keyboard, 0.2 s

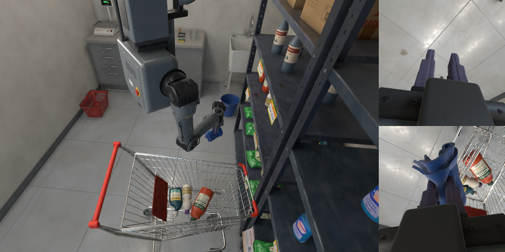R 190 1034 1075, -1 100 0, 52 0 -86, 16. L 33 1034 1291, -1 100 0, -91 -1 -40, 24. Base. Camera 2093, 1 68 74, 100 -1 0

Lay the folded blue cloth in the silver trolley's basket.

R> x7 B -18 -25 -0.9
